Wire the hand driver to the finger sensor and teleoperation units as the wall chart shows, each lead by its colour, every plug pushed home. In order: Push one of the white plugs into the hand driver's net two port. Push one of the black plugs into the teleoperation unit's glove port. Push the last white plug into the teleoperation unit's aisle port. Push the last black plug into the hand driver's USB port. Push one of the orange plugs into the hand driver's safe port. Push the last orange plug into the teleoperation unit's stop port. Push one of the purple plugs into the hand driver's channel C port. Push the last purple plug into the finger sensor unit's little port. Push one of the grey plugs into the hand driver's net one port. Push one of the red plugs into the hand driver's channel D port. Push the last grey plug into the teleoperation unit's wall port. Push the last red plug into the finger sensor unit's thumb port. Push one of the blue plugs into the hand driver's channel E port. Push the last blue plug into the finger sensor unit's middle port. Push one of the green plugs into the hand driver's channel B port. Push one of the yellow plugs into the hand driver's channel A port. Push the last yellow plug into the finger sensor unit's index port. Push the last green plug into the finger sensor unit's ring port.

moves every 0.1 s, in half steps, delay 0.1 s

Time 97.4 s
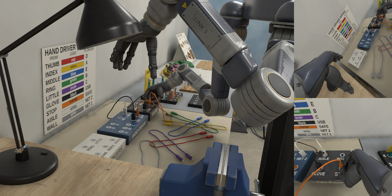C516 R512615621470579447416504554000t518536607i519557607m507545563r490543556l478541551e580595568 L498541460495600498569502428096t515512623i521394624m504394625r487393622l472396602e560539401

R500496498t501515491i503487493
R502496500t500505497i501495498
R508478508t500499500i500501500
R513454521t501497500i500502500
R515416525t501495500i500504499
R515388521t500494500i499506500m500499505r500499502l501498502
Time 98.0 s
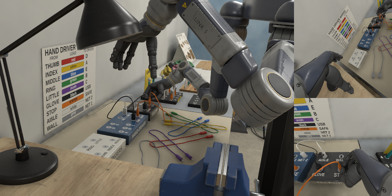C516 R513610623470579447416503554000t518536607i519557607m507545563r490543556l478541551e578595571 L498541460495600498569502428096t515512623i521394624m504394625r487393622l472396602e560539401

R513380511i499505500m500499506r500498506l501498505
R512392499t499498500m499500507r500499505l500499504
R515424491i500502501m499500506r500499503l500499503
R519458489m500500505r500500502l500500502
R512482493m500500502r500500502
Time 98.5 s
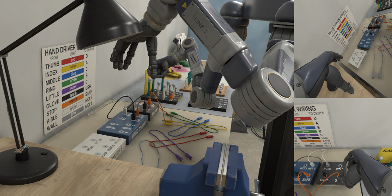C516 R517581625470579447416503554009t518530607i518564608m506544571r490541561l478539556e568592584 L498541460495600498569502428096t515512623i521394624m504394625r487393622l472396602e560539401

Rm500500502r500500502l501500502
R502500500r500500502
Rr500500502l500500502
Rr500500502l500500502 B499500500
B491504500
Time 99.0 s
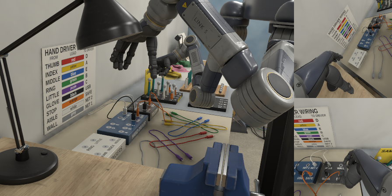C516 R518580624470579447416504553009t517530607i518564608m506543574r490541564l478539558e568591585 L498541460495600498569502428096t515512623i521394624m504394625r487393622l472396602e560539401

Rr500499501 B478510501
B465515501
B456519502
B454520502
B459518501
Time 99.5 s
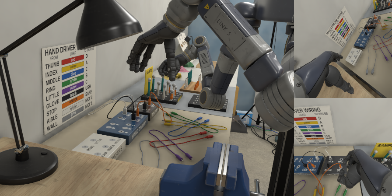C516 R536580619470579446415504553009t517530607i518564608m506543574r490540566l478539560e588591579 L516541454495600498569502428096t515512623i521394624m504394625r487393622l472396602e581539394

B469513501
B484507501
hold
hold
hold
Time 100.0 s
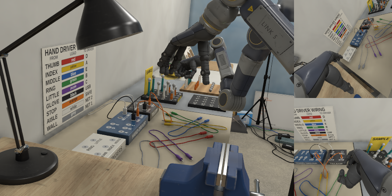C516 R547580615470579447415503553009t517530607i518564608m506543574r490540566l478539560e597591576 L528541450495600498570502428096t515512623i521394624m504394625r487393622l472396602e590540392

hold
hold
hold
hold
hold
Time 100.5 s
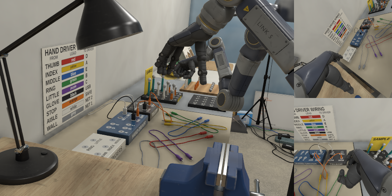C516 R547580615470579446415504553009t517530607i518564608m506543574r490540566l478539560e597591576 L528541451495600498570502428096t515512623i521394624m504394625r487393622l472396602e590539392

hold
R502500496500502500500t500501500i500499500
R497500476504508496500t500502499i500498499
R489504451510518493500t501505498i501495498m500500498r500500499l500500498
R478508419517532485500t500501499i500498499m500500501r500500501l501500500
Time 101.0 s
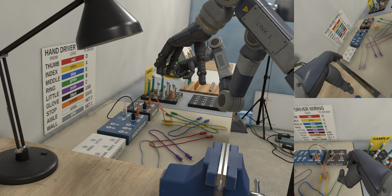C516 R545580612469581450418504557007t517531606i518563608m506543574r490540566l478539559e600593570 L527541451495600498570502428096t515512623i521394624m504394625r487393622l472396602e590539392

R472508396521544479500t500504498i500496498m500500498r500501499l501500499
R471506398523546479500t500498501i500500501m500500501r500500501l500500501
R475504411519542479500t500502500i500497500m500500499r500500499l500500499
R480504431515536481500t500498502i500502502m500500502r500500501l500500501
R486504457509526486500
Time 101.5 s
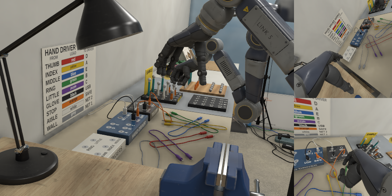C516 R539583589472593476443504582004t518533605i518560607m506543573r490540566l479539559e612596558 L527541450495600498570502428096t515512623i521394624m504394625r487393622l472396602e590539392

R491504473505518490500
R495502478504514492500t500499500
R495502478502512492500
R493502478503512490500
R493500478504514492500e466496494
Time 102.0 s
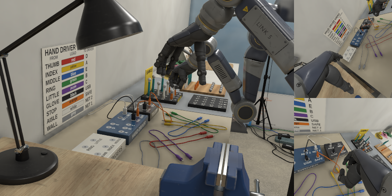C516 R536584579478597487461504592006t518532606i518562608m506543574r490540566l479539560e604595561 L527541451495600498570502428096t515512623i521394624m504394625r487393622l472396602e590539392

R493500478504514492500e469496472
R491498479504512492500e470494454
R493498482502512494500e475492441
R497504480500510492500e483490435
R497506480500508492500e487490445
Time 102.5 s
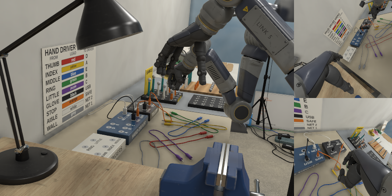C516 R533584574483598493472502596006t518532606i518562608m506543574r490540566l479539560e599594551 L527541451495600498570502428096t515512623i521394624m504394625r487393622l472396602e590539392

R497504482500510492500e486490455
R497502484502510492500e484488461
R495500484502510494500e486486461
R495500484500510494500e486486461
R495502482500510492500e486484463
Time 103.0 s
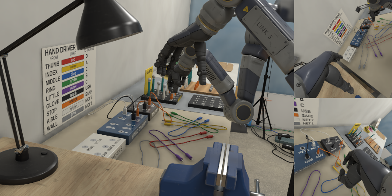C516 R532585569489599495482503598006t518532606i518562608m506543574r490540566l479539560e595591539 L527541451495600498570502428096t515512623i521394624m504394625r487393622l472396602e590539392

R495502482502510492500e488484461
R486504463503524486500e474460424
R477508437501542474500e456422381
R470510416498548466500e445386369
R471510414496550464500e438360382
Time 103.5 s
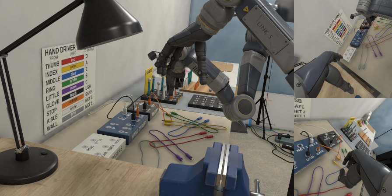C516 R529586559503600497504503600006t518532606i518562608m506543574r490540566l479539560e589580520 L528541451495600498570502428096t515512623i521394624m504394625r487393622l472396602e590539392

R472510420494550466500e431344412
R472508424490546469500e423334448
R476508431487542473500e421344486
R483510439489536477500e425368516
R489512445489532481500e430390538
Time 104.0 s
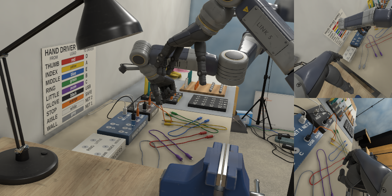C516 R522589536530594482548501588006t518532606i518562608m506543574r490540566l479539560e570539500 L527541450495600498570502428096t515512623i521394624m504394625r487393622l472396602e590539392

R493516444485534483500e433410556
R508528434481540481500e436442569 Le500500500
R526542431477544479500e455480558
R553556441473548479500e474506533
R579570454471548480500
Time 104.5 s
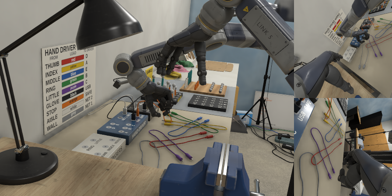C516 R523596517536583457576500565006t518532606i518562608m506543574r490540566l479539560e553518513 L527541450495600498570502428096t515512623i521394624m504394625r487393622l472396602e590539392

R590572467477536487500
R585564479486522491500
R563544487494510496500
R538526494498504500500e507510490
R518512497e502500498
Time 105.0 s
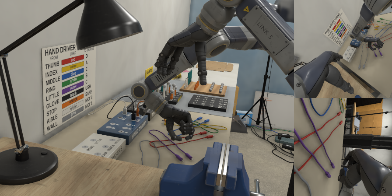C516 R544613507529570434591500541006t518532606i518562608m506543574r490540566l479539560e556523509 L528541450495600498570502428096t515512623i521394624m504394625r487393622l472396602e590539392

hold
hold
hold
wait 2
R502498504
hold
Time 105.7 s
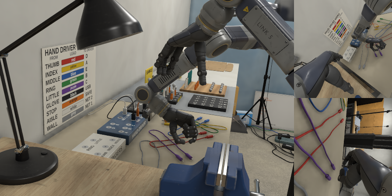C516 R545614507529570434591500540006t518532606i518562608m506543574r490540566l479539560e556522509 L527541450495600498570502428096t515512623i521394624m504394625r487393622l472396602e590539392

hold
R502502502
R502508502500508500500
R502518502500518500500e496516506
R504524502500528500500e500524502
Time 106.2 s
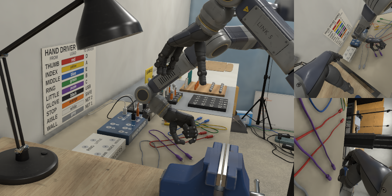C516 R545615507527570434592500538006t518532606i518562608m506543574r490540566l479539560e556523509 L527541450495600498570502428096t515512623i521394624m504394625r487393622l472396602e590539392

R504528500500532500500e498526504
R504532498498524500500e500532504
R504534498498512500500e504538502
R502524496500506502500e504526500
R502516498500500502500
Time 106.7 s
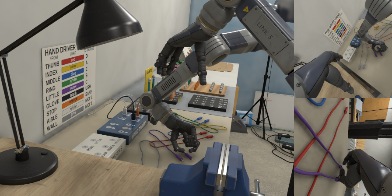C516 R545623506513569429598499517006t518532606i518562608m506543574r490540566l479539560e557531510 L527541450495600498570502428096t515512623i521394624m504394625r487393622l472396602e590539392

R504508496500490500500
R504502494500484500500
R506502492500480500500i499500500
R506504492500478500500
R507504490500478500500
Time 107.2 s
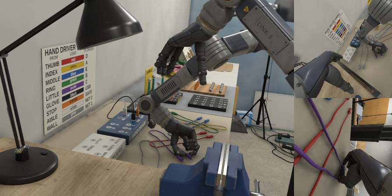C516 R546625504521569431596500529005t517532606i518561607m506543574r490540566l479539560e559534508 L527541450495600498570502428096t515512623i521394624m504394625r487393622l472396602e590539392

R507502490500480500500i499501501
R504502494500488500500
Rt500499502
Ri499502502
Rt501498502
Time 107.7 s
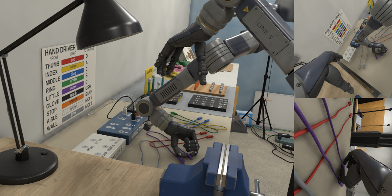C516 R546625503529570434592499539005t517533606i518561607m506543574r490540566l479539560e560535507 L527541450495600498570502428096t515512623i521394624m504394625r487393622l472396602e590539392

hold
Rt501504501i500496501
Rt501504500
Ri501495500
Rt501499500
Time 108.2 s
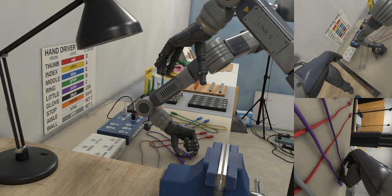C516 R546625503529570434592499539002t517535607i518560608m506543574r490540566l479539560e560535507 L528541450495600498570502428096t515512623i521394624m504394625r487393622l472396602e590539392

Rt501502498i501496498m500500499r500500499l500500499
Rt501506496i501492496m500500497r500500497l500500497
Rt502509494i502490494l501500497
Rm500500497r500500497
Rt501510495i502490495m500500497r500500497l501501497e508514496
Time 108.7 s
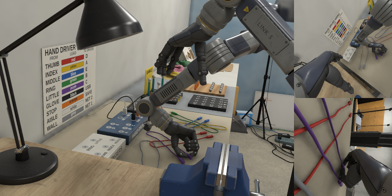C516 R547625503529569434592499539001t517535605i519558607m506543572r490540563l479539557e560535507 L527541450495600498570502428096t515512623i521394624m504394625r487393622l472396602e590539392

Rm500500497e519526491
Rm500500497r500500497e521532491
Rm500500497r500500497l500500498e520534493
R502492504
R500474504m500500497r500501497l500500498
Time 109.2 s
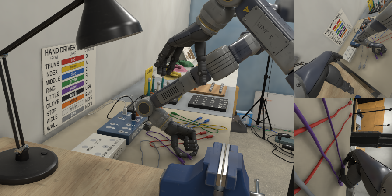C516 R547625503529570434592499539000t517535606i519558607m506543567r490540560l479540554e564541505 L527541450495600498570502428096t515512623i521394624m504394625r487393622l472396602e590539392

R496446504502490502500t501508496i501491496m500500497l500501498
R494418506510478507500t501505498i501495498e511440473
R492408504515464511500t501504498m500501498r500501499e514416471
R492412502521452513500t501506497i501494497l500501499e530428468
R492420502523446517500t501507496i501493496m500502499r500501499e550462461
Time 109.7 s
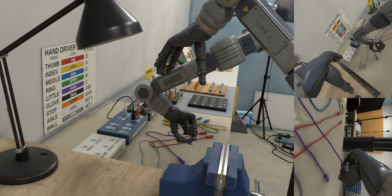C516 R545609504535575444585501553001t518535606i519558608m506544564r490541557l478541551e568529499 L527541450495600498570502428096t515512623i521394624m504394625r487393622l472396602e590539392

R494426502523444521500t501508496i501492496r499501499e564476457
R492432506521444523500t501509495i502491495r499501499e568478462
R485438511517444525500t501510494i502490494e564482467
R477448521515446527500r500501500e562494473
R468460528511446527500t501511494e561500477
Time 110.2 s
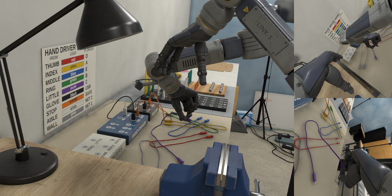C516 R541588507536592483541501591002t518535606i518557608m506545563r490543556l478542551e589520487 L527541450495600498570502428096t515512623i521394624m504394625r487393622l472396602e590539392

R466476532508444528500e561504481
R462486534506444530500e563506483
R462494538502446530500
R462498540498446530500
R462500540494444532500
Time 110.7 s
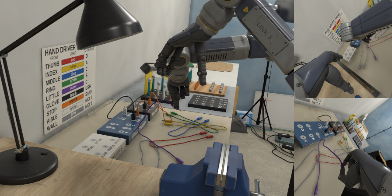C516 R529584516513599501490500599002t518535606i518558608m506545563r490543556l478542551e606522483 L527541450495600498570502428096t515512623i521394624m504394625r487393622l472396602e590539392

R462500540490444532500e550500497
R462500542488446529500e528484498
R462502542487446527500e508484498
R502500502500500500500e498506500
R519498487e496508500
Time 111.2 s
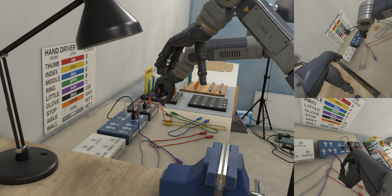C516 R519584526491599492445502584002t518535606i518557608m506545563r490543556l478542551e613520483 L527541450495600498570502428096t515512623i521394624m504394625r487393622l472396602e590539392

hold
hold
hold
Rt501511495
Rt500506498i501494497r500500499e502522500
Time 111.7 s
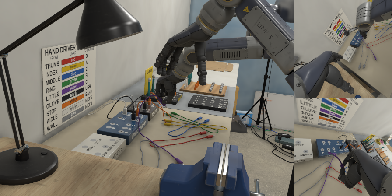C516 R521584524494600496454501589002t518535606i518557608m506545563r490543556l478542551e613521483 L527541450495600498570502428096t515512623i521394624m504394625r487393622l472396602e590539392

Rt500505498i501495498e506558502
Re504584508
Re501592514
Ri501495497e495588520
Re491586526
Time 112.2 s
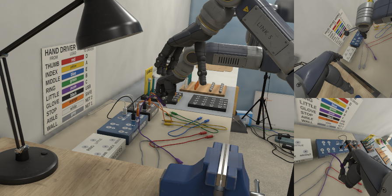C516 R521584523494600496454501589001t517535606i518557608m506545563r490543555l478542550e614537485 L527541450495600498570502428096t515512623i521394624m504394625r487393622l472396602e590539392

Re484584531
Re480580537
Re476574541
Re474568545
Re469564548
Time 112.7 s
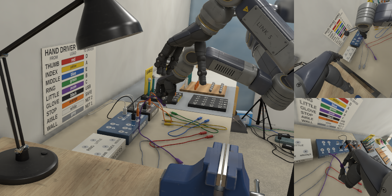C516 R521584523494600496454501589001t517535606i518557608m506545563r490543555l478542550e610560494 L527541450495600498570502428096t515512623i521394624m504394625r487393622l472396602e590539392

Re467558550
Re465550550
Re465544550
Re463538552
Ri501494497e463532550
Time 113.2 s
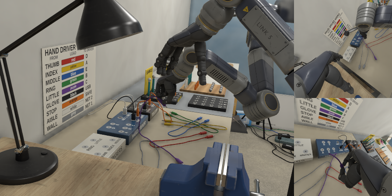C516 R521584523494600496454501589001t517535606i518557608m506545563r490543555l478542550e602576508 L527541450495600498570502428096t515512623i521394624m504394625r487393622l472396602e590540392

Ri501495497e463526548
Re468520542
hold
hold
hold
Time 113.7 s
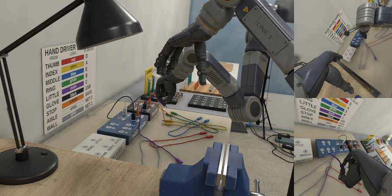C516 R521584524494600496454501589002t517535606i518557608m506545563r490543555l478542550e594582519 L527541450495600498570502428096t515512623i521394624m504394625r487393622l472396602e590540392

R491498512496490504500
R477498525493480510500e508506506
R464500540489468515500e511514519
R457500546485458519500
R455500550483452521500t500507497i501494497
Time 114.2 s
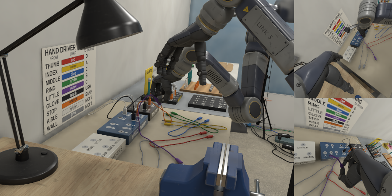C516 R514584529488598487438502578001t517535606i519557608m506545563r490543555l478542550e596585524 L527541450495600498570502428096t515512623i521394624m504394625r487393622l472396602e590539392

R455500548481450521500t500508496i501493497
R457500546477450519500t501505497i501495498
R457500546475452517500t500499502i499500502m500498512r500497511l501497509e470504534
R455502546475452515500t500501502i500499502
R455508546473450513500t500502502i500499502
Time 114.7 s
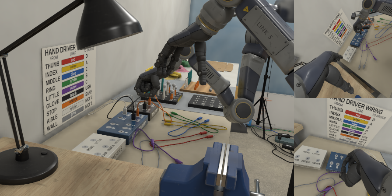C516 R503584539484592464411502545000t517540604i519552606m506544565r490542557l478541552e592588532 L527541450495600498570502428096t515512623i521394624m504394625r487393622l472396602e590539392

R456518544472450508500t500501501i500500501
R458532540472452506500t501504498i501496498m500500499r500501499l500501500
R468550530472452504500t502508495i502491495m500500497r500500497l500500498
R479566521474454503500t502511493i502489493r500500497l501500497
R491576512482472501500m500500497r500500497l501500497
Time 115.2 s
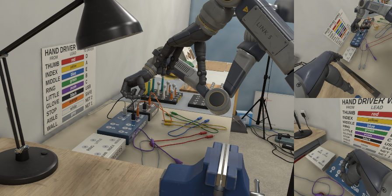C516 R492591548502578437400502499000t517541606i519551607m506543573r490540565l479539559e574582541 L527541451495600498570502428096t515512623i521394624m504394625r487393622l472396602e590540392

R500574504m500500497r500500497l501501497
R504556500m500500497r500500497
R504534500m500500497r500500497l500500498
R502516500m500500497r500500497l500500498
Rm500500497l500500498
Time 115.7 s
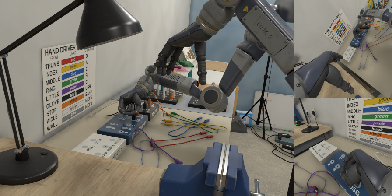C516 R491607549510573432401501486000t517541606i519551607m507543568r490540560l479540555e573583546 L528541451495600498570502428096t515512623i521394624m504394625r487393622l472396602e590539392

R502500500m500500497r500501498l500501498
Rm500500497r500501498
Rm500501498l500501499
Rr500501499l500501499
R504490498504498502500t501509495i501492495m500501500
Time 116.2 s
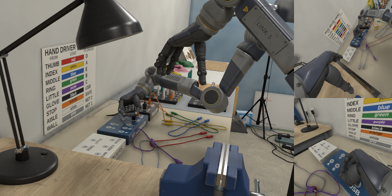C516 R491608549510573432401501487000t517541606i519551607m507544563r490541557l478541552e573583546 L527541451495600498570502428096t515512623i521394624m504394625r487393622l472396602e590539392

R506474494510498503500t501502498i500500498m500500504r500499502l501499503
R515468483526500503500t500493500i498509500m500498508r500499506l500499504
R526470467546500504500t500489502i497512501m500499508l501498507e538516470
R534476458558500507500m500500506l500499505e552522471
R537484454562500507500t500495500m500500502r500500502l500499504
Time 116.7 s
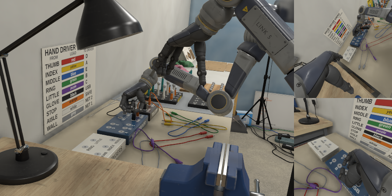C516 R495602544506591459401501486005t517532607i518561608m507543572r490540563l479539558e581587540 L527541451495600498570502428096t515512623i521394624m504394625r487393622l472396602e590539392

R534492456562500507500m500500502r500500502
R532496460560500507500
R532500460560498507500r500500502
R532502460562498507500
R532502460562500507500
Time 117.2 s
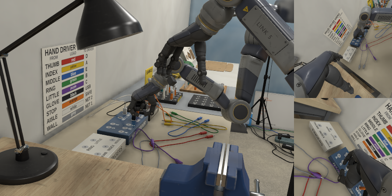C516 R504602534499599517401501486007t518531606i518563608m507543574r490540565l478539560e595591540 L527541451495600498570502428096t515512623i521394624m504394625r487393622l472396602e590539392

R532502460562500509500
R534508460564500507500
R534514460564500507500
R532524464560498507500
R526534471554500507500
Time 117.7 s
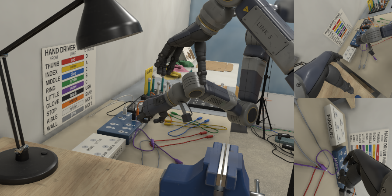C516 R512603525492575565401501486007t518531606i518563608m507543574r490540565l478539560e600592539 L527541450495600498570502428096t515512623i521394624m504394625r487393622l472396602e590539392

R517540483540500506500
R508538494520500503500
R504528502506500500500
hold
hold
